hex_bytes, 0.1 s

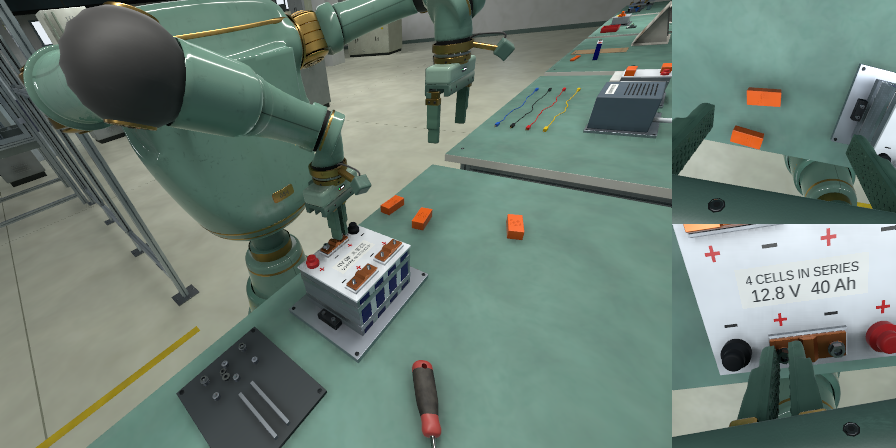R -48 362 499, 0 100 0, -59 0 -80, 10. L 199 220 620, 0 100 0, -67 0 -74, 110. Base. Camera 504, -9 57 82, 99 15 0

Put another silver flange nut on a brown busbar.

8008008007FB8019D0EE6800800800800800800000800800800
